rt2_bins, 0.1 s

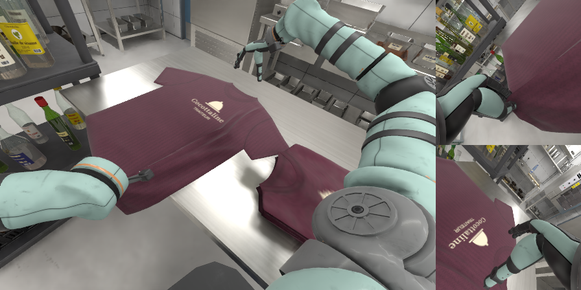R 561 -481 190, 0 0 -100, 98 18 0, 81, tips 13 -10 103, 18 89 104, 3 90 105. L 448 16 39, -1 0 -100, -97 -23 1, 0, tips 14 -39 102, 18 -49 105, 5 -44 104. Base. Head -35 40. Camera 169 -51 473, 48 -44 -76, -56 -82 12

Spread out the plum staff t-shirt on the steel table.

0 128 128 128 128 128 128 0 128 128 128 128 128 128 128 128 128 127 133 128 129 127 128 255 128 128 128 128 128 128 128 128 128 128 128 128 128 128
